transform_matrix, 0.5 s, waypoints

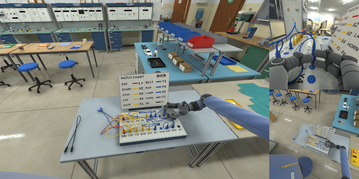R 728 150 82, -63 76 -15, 77 64 3, 3, tips 0 -15 159, 15 10 160, -15 12 161. Base. Head 33 38. Camera 131 42 751, 66 43 -62, 54 -84 0
matrix: -0.116 0.767 -0.631 0.728 0.096 0.641 0.761 0.150 0.989 0.028 -0.148 0.082; gripper: 0.003; thumb: 0.000 -0.015 0.159; index: 0.015 0.010 0.160; middle: -0.015 0.012 0.161
base: 0.000 0.000 0.000
head: 0.569 0.665

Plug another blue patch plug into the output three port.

matrix: -0.131 0.767 -0.629 0.727 0.085 0.640 0.763 0.149 0.988 0.047 -0.149 0.085; gripper: 0.000; thumb: 0.000 -0.003 0.152; index: 0.015 0.002 0.155; middle: -0.015 0.001 0.155
head: 0.567 0.665
